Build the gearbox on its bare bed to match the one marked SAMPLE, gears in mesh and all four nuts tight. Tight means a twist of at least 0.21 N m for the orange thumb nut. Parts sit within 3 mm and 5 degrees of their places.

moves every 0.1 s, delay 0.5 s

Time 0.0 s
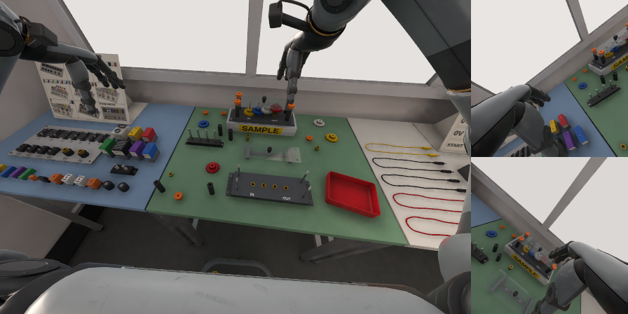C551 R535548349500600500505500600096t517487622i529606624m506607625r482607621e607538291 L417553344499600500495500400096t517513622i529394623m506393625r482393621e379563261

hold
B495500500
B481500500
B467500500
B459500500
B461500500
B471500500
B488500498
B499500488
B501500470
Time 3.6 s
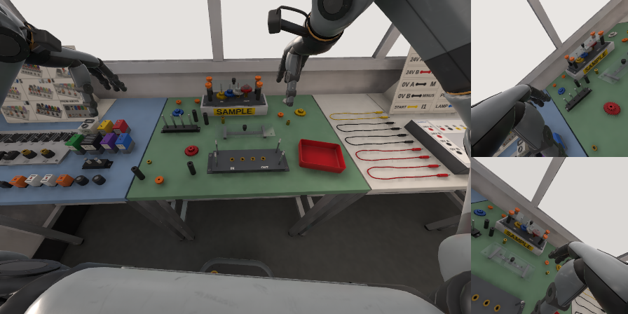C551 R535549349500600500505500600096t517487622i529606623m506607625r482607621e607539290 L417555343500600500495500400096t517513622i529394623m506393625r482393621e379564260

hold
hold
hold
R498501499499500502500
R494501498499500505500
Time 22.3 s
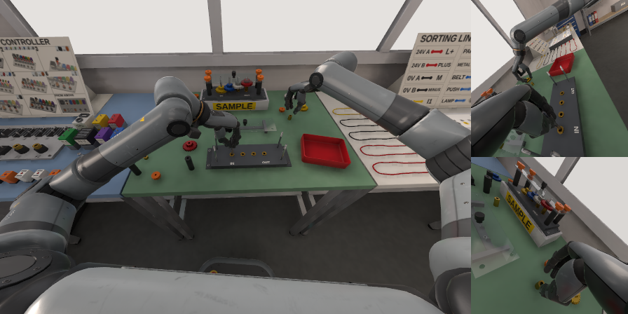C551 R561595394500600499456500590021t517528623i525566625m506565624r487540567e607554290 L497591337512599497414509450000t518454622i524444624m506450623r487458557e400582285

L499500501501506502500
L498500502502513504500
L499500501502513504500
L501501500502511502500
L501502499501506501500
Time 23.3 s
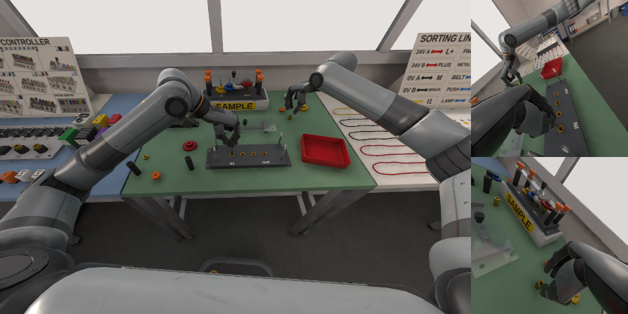C551 R561594394500600500456500590021t517528623i525566625m506565624r487540567e607554290 L496591337509599491406505467000t517454622i524445624m506450622r486457556e402580289

L500506500t498498499i500502500m500502500
L500505500
L500504500
L500504500
hold
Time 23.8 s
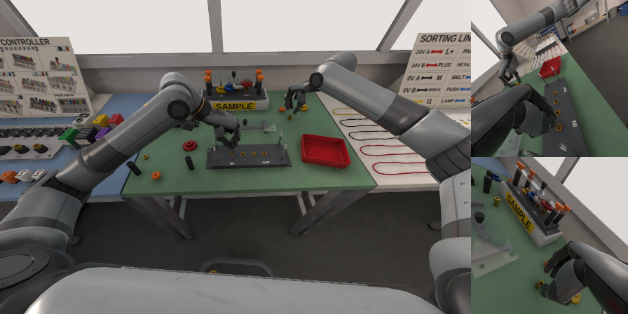C551 R561594394500600500456500590021t517528623i525566625m506565624r487540567e607554291 L496593338509599491406505468000t517454622i524445624m506450623r486457556e402581288

hold
L500500500
hold
Lt499497499i500501500m500501499
L500501500t500499500
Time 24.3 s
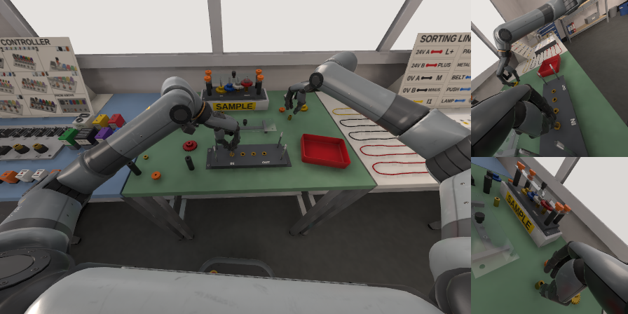C551 R561594394500600500456500590021t517528623i525566625m506565624r487540567e607554291 L496596338509599491406505468000t517455622i524445624m506451623r486457556e402582287

Lt500501500i500499500m500499500
Lt500502500m500498500
Lt499502500i500497500m500497501
Lt499503500i500497500m500497500
Lt499507500i501493500m500491501r500501502
Lt499510501i501491500m500487501r500501505
Lt499510501i501490500m500486502r500501505
Lt500507501i501491501m500488503r500501505
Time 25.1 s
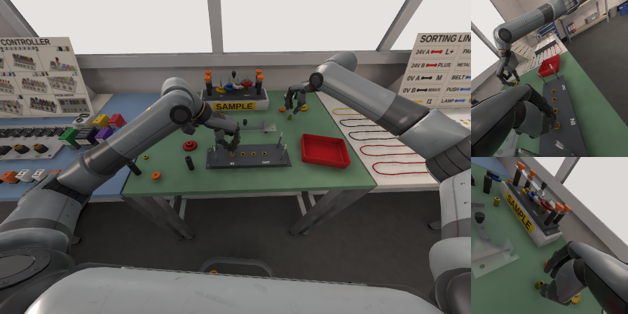C551 R561594394500600500456500590021t517528623i525566625m506565624r487540567e607554291 L496596337509599491406505468000t518456622i524444624m506450623r486457556e402582287

Li500497501m500495502r500501505
Li500503501m500502501r500501504
L500498499i499505500m500504500r500501503
L500492500r500501502
L500485500m500502499
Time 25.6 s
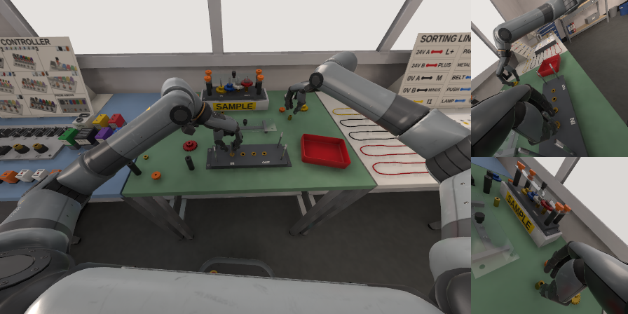C551 R561595394500600499456500590021t517528623i525566625m506565624r487540567e607554290 L496596337508599491406505468016t516466623i525434624m506435624r487458562e402582287

L500476500i500501500
L498470500
L490472506500497501500
L481478514500492501500
L470483522501487501500
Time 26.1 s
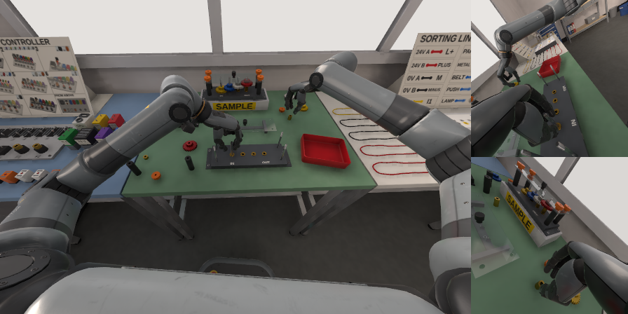C551 R561594394500600499456500590021t517528623i525566625m506565624r487540567e607554290 L497593337509599491406505468015t517468623i525437625m506437625r487460566e402580288

L461487528501484502500
L458490531501482503500
L457492532501482503500
L457493532501482502500
L457495532501481502500
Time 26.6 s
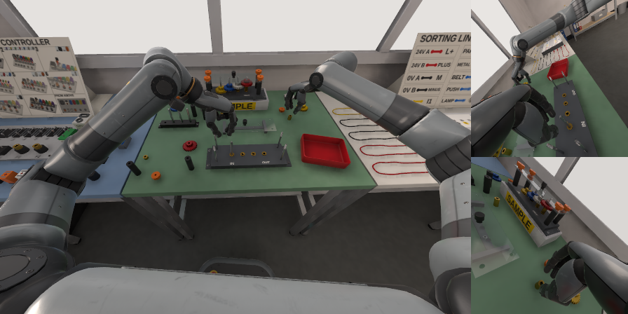C551 R561594394500600500456500590021t517528623i525566625m506565624r487540567e607554291 L490580342508599492409504460014t517468623i525437625m506438624r487460567e401575291

L457497531501481503500
L457498531501482503500
L457499532502482503500
L458501532502482503500
L462505529501483502500
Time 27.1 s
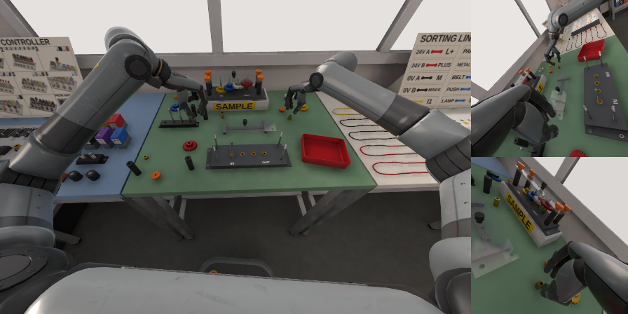C551 R561594394500600500456500590021t517528623i525566625m506565624r487540567e607554291 L467576359506600496427502432014t517468623i525438625m506438624r487460567e394569286

L468508524501486502500
L479509516501491502500
L489508508501495501500
L496505503
hold
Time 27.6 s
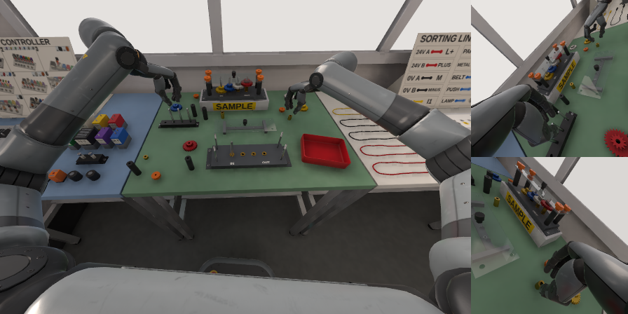C551 R561594394500600500456500590021t517528623i525566625m506565624r487540567e607554291 L441576378502600499457500410014t517468623i525438625m506438624r487460567e391565285

L501501499
hold
hold
L500503500
L501509500
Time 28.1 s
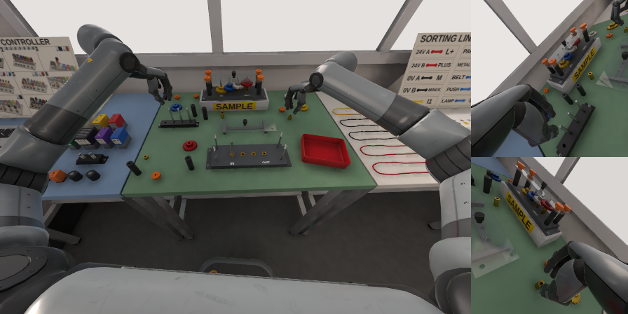C551 R561594394500600500456500590021t517528623i525566625m506565624r487540567e607554291 L435579382500600500466500406014t517468623i525438625m506438624r487460567e391566285

L501517500
L501522500
L500523500500500501500
L500522500
L500516500
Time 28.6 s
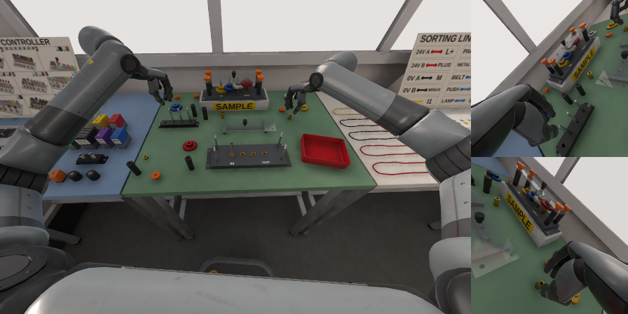C551 R561594394500600500456500590021t517528623i525566625m506565624r487540567e607554291 L435580382500600500466500406014t517468623i525438625m506438624r487460567e391566284

L500509500
L500503500
hold
hold
Lt500498500i500503500m500502500
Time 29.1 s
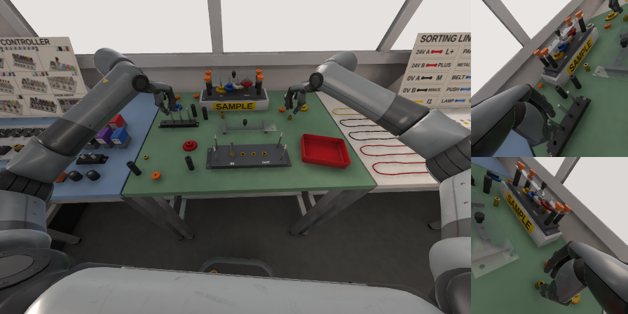C551 R561594394500600500456500590021t517528623i525566625m506565624r487540567e607554291 L435592382499600500466500406014t517468623i525438625m506438624r487460567e391570282

Lt500496500i499506500m500504500
L500500500m500504500
Lt500496500i499506499m500504500
Lt500496500i499506499m500504500
Lm500504500
Lt500496500i500503500m500505500
Lt500499500i500499500m500501500
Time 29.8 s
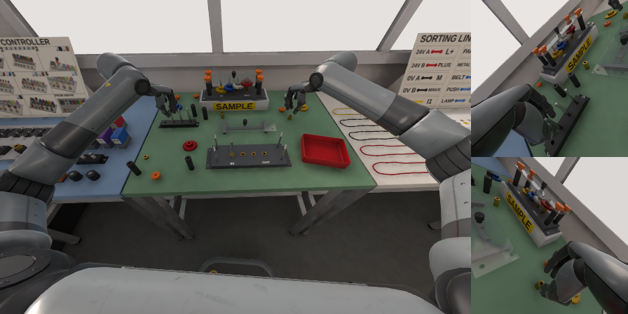C551 R561594394500600500456500590021t517528623i525566625m506565624r487540567e607554291 L435593382499600500466500406008t517466623i525441625m506440624r487460567e391571282

Lt501495498i500501499m500501498r500500499
Lt501492497i500502499m500502498r500500497
Lt501495498i500502499
Lt500497499r500500497
Li500502499r500500497
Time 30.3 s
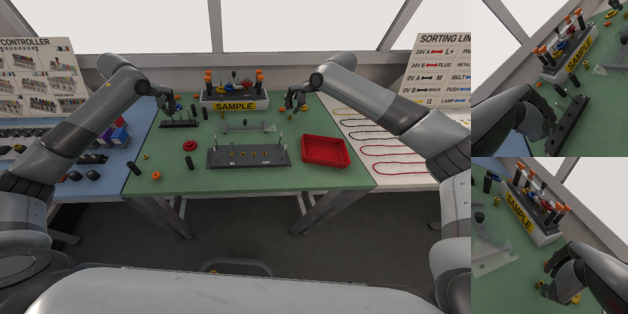C551 R561594394500600500456500590021t517528623i525566625m506565624r487540567e607554291 L435593382499600500466500406000t517463624i524447624m506445625r487460567e391571282

Lt500496499i500502500r500500497
Lr500500497
Lr500499498
Lm500503499r500499498
Li500502499
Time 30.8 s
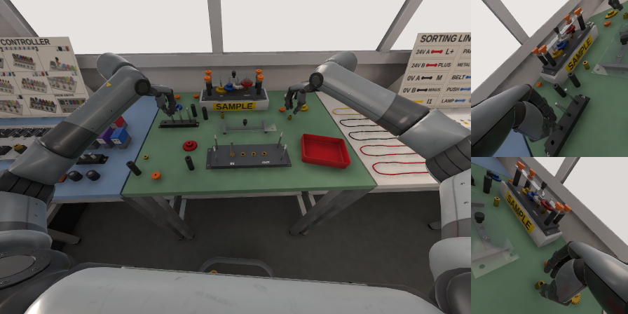C551 R561594394500600499456500590021t517528623i525566625m506565624r487540567e607554290 L435594382499600500466500406000t517461623i524447624m506445624r487460564e391571282

Lt500495499r500499499
Lm500504498r500499499
L500499499r500499499
L500497499t500494498i500503499
L500492500
L500484500
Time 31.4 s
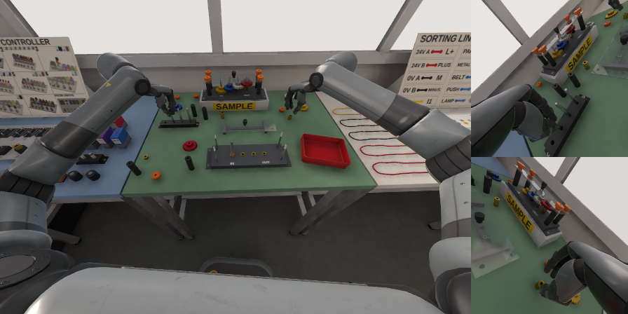C551 R561594394500600500456500590021t517528623i525566625m506565624r487540567e607554291 L435594382499600500466500406000t517461623i524448624m506445624r487459559e391571282

L500472499
L501462499
L503460498
L508463495
L519469488
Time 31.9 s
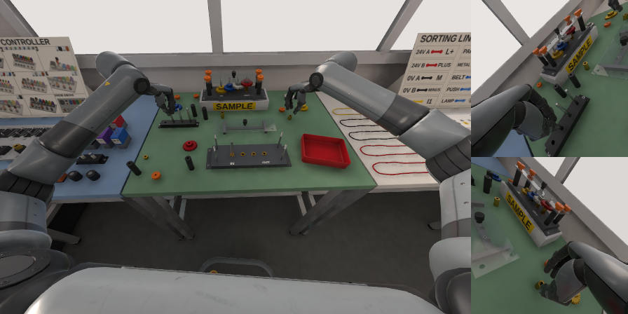C551 R561594394500600499456500590021t517528623i525566625m506565624r487540567e607554290 L435592382500600500466500406000t517460623i524448624m506445624r487458558e391571282

L531474480
L539480476501500500500i500501500m500505498r500500499
L542486474t500494498
L543491473
L543492473501500499500r500499499
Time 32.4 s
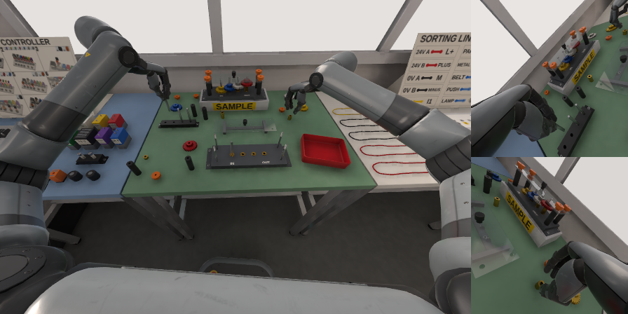C551 R561594394500600499456500590021t517528623i525566625m506565624r487540567e607554290 L438572381499600500466500406000t517460623i524449624m506445624r487458558e392563287

L544495473
L544497473
L544500473500500500500
L543502473501500500500
L543505473
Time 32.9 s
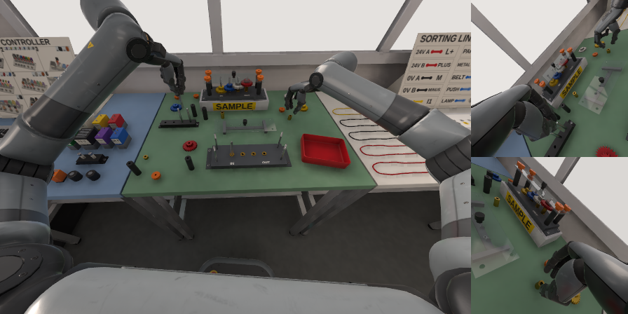C551 R561594394500600499456500590021t517528623i525566625m506565624r487540567e607554291 L457564369499600502466501406000t517460623i524449624m506445624r487458557e395562290

L543508473
L543512473501500500500
L541517475e521503513
L535525478
L527532483
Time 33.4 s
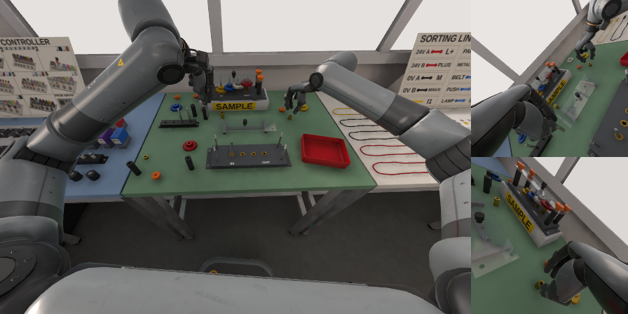C551 R561594394500600499456500590021t517528623i525566625m506565624r487540567e607554291 L482563354500600504466503406000t517460623i524449624m506445624r486457556e402563297

L516535490
L506534496t500496498
L501527498t500497499i500501500r500501501
L500517499m500504498
L500507500501500500500r500501502
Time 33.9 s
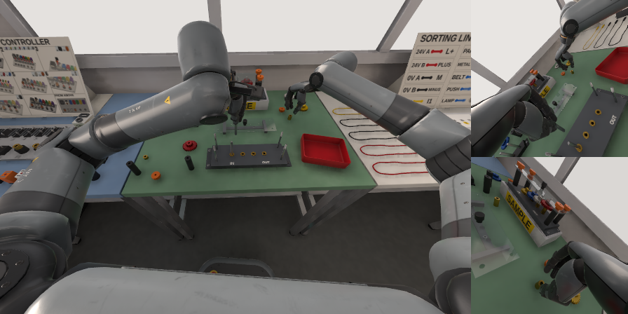C551 R561594394500600499456500590021t517528623i525566625m506565624r487540567e607554291 L504571340500600505466505406000t517460623i524449624m506445624r486457556e414565305

Lm500503499
hold
hold
hold
L500503501
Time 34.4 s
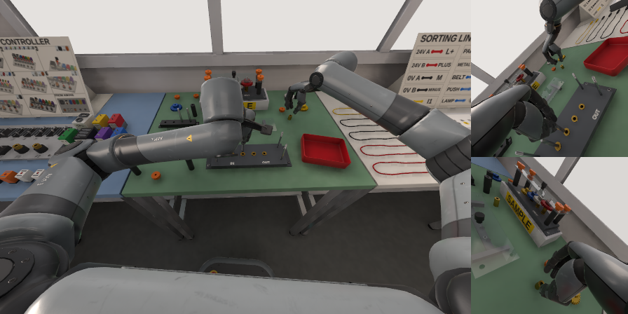C551 R561594394500600500456500590021t517528623i525566625m506565624r487540567e607554291 L509586337501600504466505406000t517461623i524449624m506445624r486458557e415571303

L500506501500500499500
L500507500
L500506500
L500506500
L500507500
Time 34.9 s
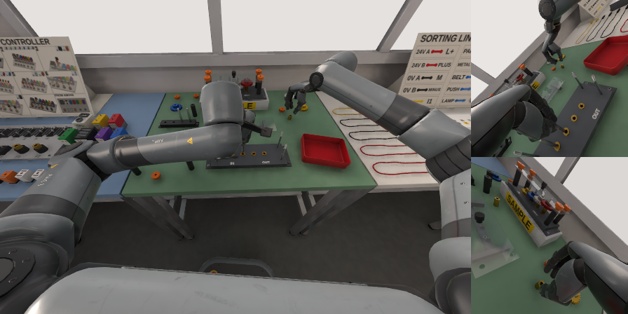C551 R561594394500600500456500590021t517528623i525566625m506565624r487540567e607554291 L509587337501600505466505406000t517461623i524449624m506445625r487458558e415572302

L500506500501500500500
L500505500
L500504500
L500503500
hold
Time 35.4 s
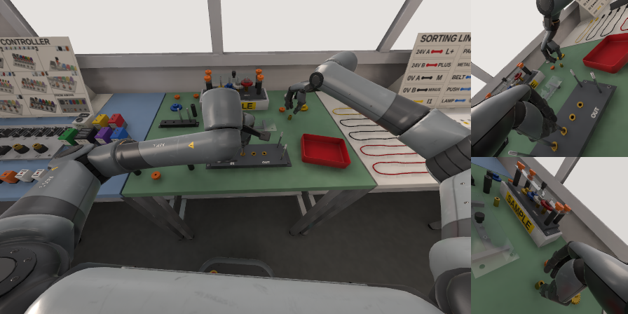C551 R561594394500600500456500590021t517528623i525566625m506565624r487540567e607554291 L509590338502600505466505406000t517461623i524449624m506445625r487458558e414573301

hold
hold
Lt500498500i500500499m500502499
Lt500501500i500501500m500501500
L500501500i500499500m500499500
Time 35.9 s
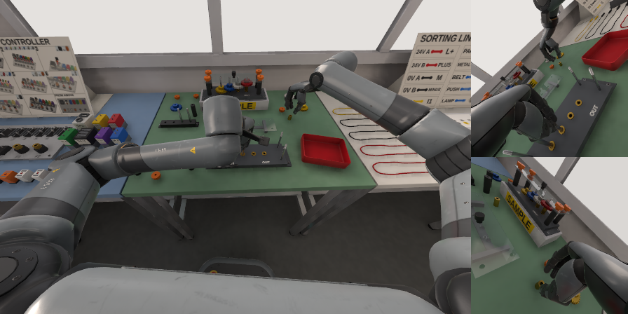C551 R561594394500600500456500590021t517528623i525566625m506565624r487540567e607554291 L509593338502600506466506406000t517461623i524449624m506445625r487458558e414575301

Lt500502500i500498501m500498500
Lt500502500i500497500m500497500
Lt500503500i500496500m500497500
Lt500506500i501490500m500494500r500501503
Lt500504500i501491500m500496500r500501505
Lr500501506
Lt500501500r500501505
hold
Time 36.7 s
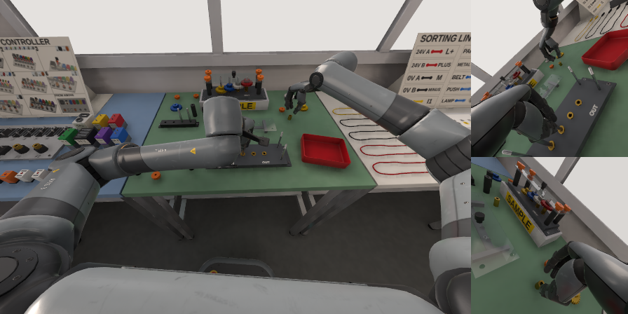C551 R561594394500600500456500590021t517528623i525566625m506565624r487540567e607554291 L509593338502600506466506406002t517463624i524447625m506443625r487458558e414575300

Lr500500502
L500495499r500500501
L500488499
L500479500
L500471500e505484509
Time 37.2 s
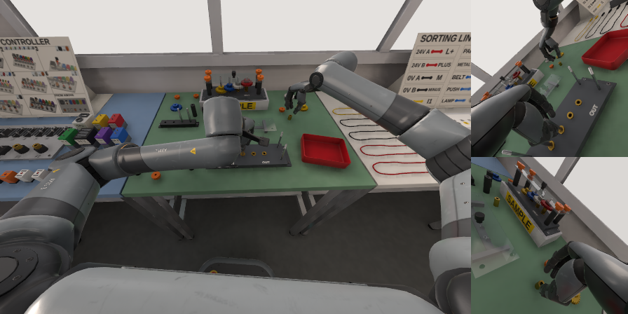C551 R561594394500600500456500590021t517528623i525566625m506565624r487540567e607554291 L509593338502600506466506406013t517468623i525438624m506438625r487459565e413575300

L494471503
L484476511499500500500
L472482519
L463487526499500500500
L457490531499500500500
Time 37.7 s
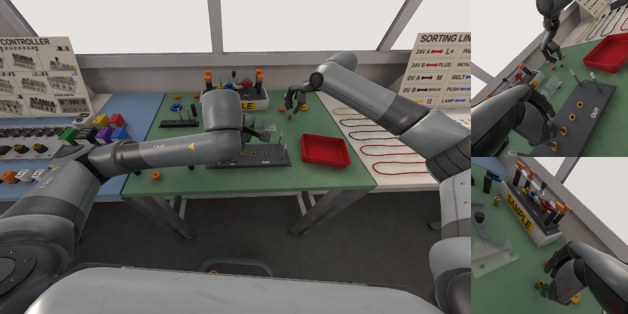C551 R561594394500600500456500590021t517528623i525566625m506565624r487540567e607554291 L509588338502600506466506406014t517468623i525438624m506438625r487460566e414573302

L455493532499500500500
L455495532499500500500
L455496532499500501500
L455498532499500501500
L455500532499500500500
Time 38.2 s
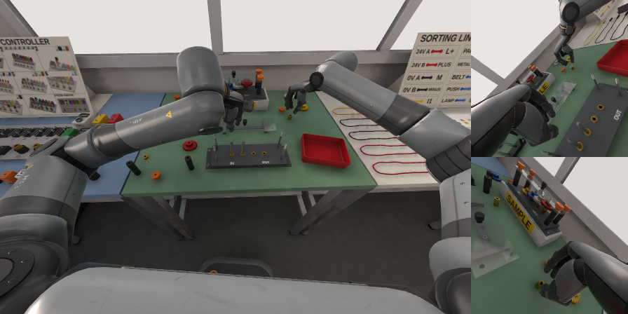C551 R561594394500600500456500590021t517528623i525566625m506565624r487540567e607554291 L498576345501600505466505406014t517468623i525438624m506438625r487460566e408567300

L455501532
L455502531499500500500
L458504530
L462507527
L471510520500499501500
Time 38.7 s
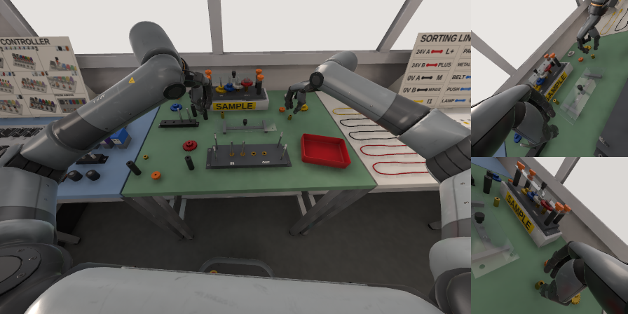C551 R561594394500600500456500590021t517528623i525566625m506565624r487540567e607554291 L473574363500600502466502406014t517468623i525438624m506438625r487460566e397564291

L483510512
L493508505
L498504501500500500500
hold
hold
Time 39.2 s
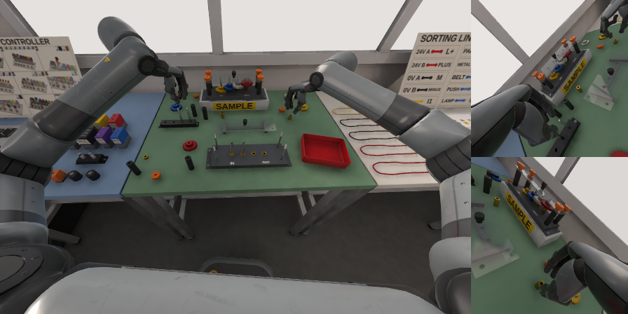C551 R561594394500600500456500590021t517528623i525566625m506565624r487540567e607554290 L449576379501600500465501406014t517468623i525438624m506438625r487460566e393563288

L500503500
L500508500
L501516500e498503496
L501522500
L500524500
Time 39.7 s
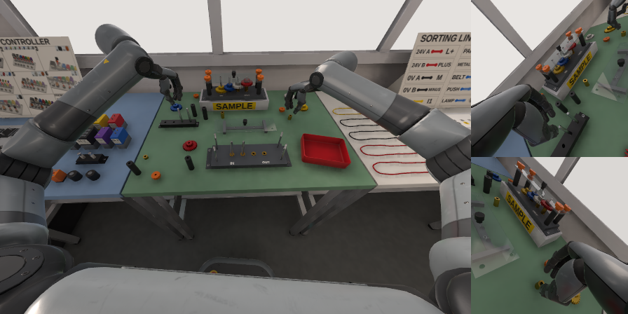C551 R561594394500600500456500590021t517528623i525566625m506565624r487540567e607554291 L444579383500600500466500406014t517468623i525438624m506438625r487460566e393563288

L500521500
L500515499
L500509500
hold
hold
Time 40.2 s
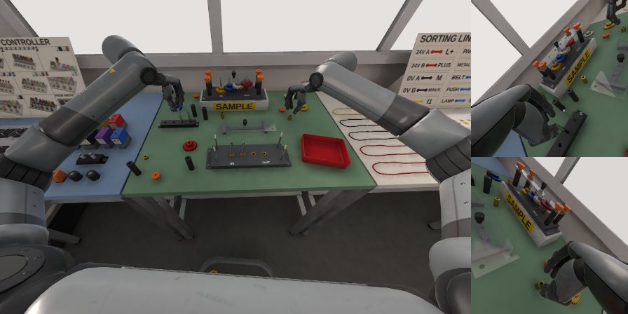C551 R561594394500600500456500590021t517528623i525566625m506565624r487540567e607554291 L444586383500600500466500406014t517468623i525438624m506438625r487460566e393565286

Lt500497500i500502500m500503499
Lt500495500i500504500m500506500
L500500500
Lt500496500i500504500m500505500
Lt500496500i500504500m500506500
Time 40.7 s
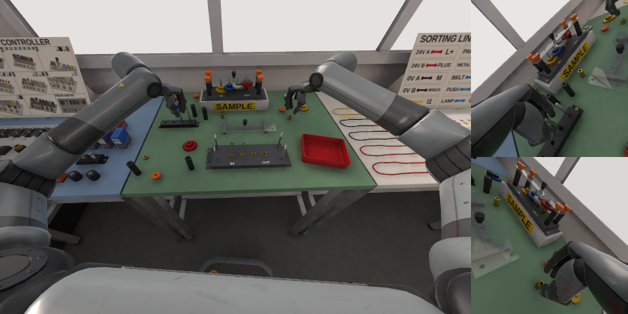C551 R561595394500600500456500590021t517528623i525566625m506565624r487540567e607554291 L444593383500600500466500406014t517468623i525438624m506438625r487460566e392568285

Lt500496500i500504500
Lt500496500i500504500
Lt500498499i500501500m500501499
Lt501494498i500502499m500502498r500500499
Lt501492497i500503498m500504498r500500497
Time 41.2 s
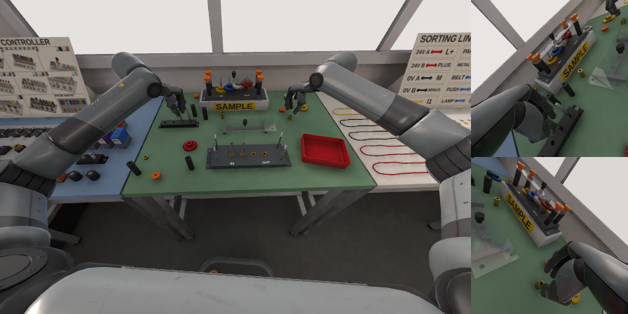C551 R561595394500600500456500590021t517528623i525566625m506565624r487540567e607554291 L444593383500600500466500406003t517463624i524442624m506445625r487460566e392568285

Lm500503498
Li500505498m500503499r500500497
Lt501496499i500504499m500501500r500500497
hold
Lr500500497
